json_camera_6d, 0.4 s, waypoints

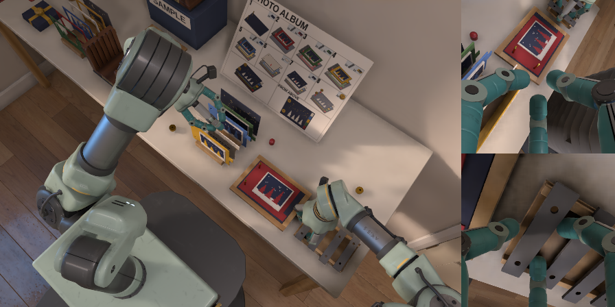R 227 202 992, -2 42 91, 76 60 -26, 41, tips 0 -28 147, 25 14 147, -25 14 147. L -34 -77 881, 65 60 48, 28 40 -87, 19, tips 0 18 147, 15 -9 147, -15 -9 147. Base. Camera 1802, 2 -42 -91
{"right": {"position": [0.227, 0.202, 0.992], "rotation": [0.650, -0.684, 0.330, 0.759, 0.598, -0.256], "gripper": 0.041, "thumb": [0.000, -0.028, 0.147], "index": [0.025, 0.014, 0.147], "middle": [-0.025, 0.014, 0.147]}, "left": {"position": [-0.034, -0.077, 0.881], "rotation": [0.712, -0.696, -0.092, 0.276, 0.398, -0.875], "gripper": 0.019, "thumb": [0.000, 0.018, 0.147], "index": [0.015, -0.009, 0.147], "middle": [-0.015, -0.009, 0.147]}, "base": [0.000, 0.000, 0.000]}

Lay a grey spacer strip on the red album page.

{"right": {"position": [0.227, 0.202, 0.992], "rotation": [0.650, -0.684, 0.331, 0.759, 0.598, -0.257], "gripper": 0.016, "thumb": [0.000, -0.021, 0.147], "index": [0.017, 0.010, 0.147], "middle": [-0.018, 0.010, 0.147]}, "left": {"position": [-0.035, -0.077, 0.882], "rotation": [0.712, -0.696, -0.092, 0.276, 0.397, -0.875], "gripper": 0.020, "thumb": [0.000, 0.018, 0.147], "index": [0.016, -0.009, 0.147], "middle": [-0.016, -0.009, 0.147]}, "base": [0.000, 0.000, 0.000]}
